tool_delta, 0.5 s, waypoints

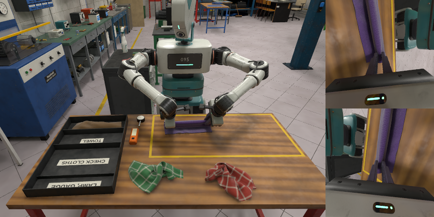R 30 661 899, 6 79 61, 4 61 -79, 14. L 233 663 910, -11 80 59, -4 -60 80, 14. Base. Camera 1535, -1 53 85, 100 2 0

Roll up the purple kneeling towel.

R498523500517499501496 L501477501484500498495 B500500500
